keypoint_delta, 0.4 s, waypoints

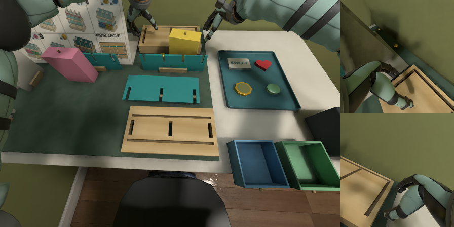R 137 274 469, -42 90 10, 11 -6 99, 54, tips 13 6 105, 17 73 106, 4 73 105. L -97 265 478, 33 89 31, 94 -30 -14, 66, tips 13 0 105, 18 -78 105, 4 -79 105. Base. Camera 1127, -1 91 41, 100 1 0

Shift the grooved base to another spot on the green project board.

R497517501500500500500500500t499499500i500500500m500500500 L498515499505499500496502501t500500500i500500500m500500500 B500500500
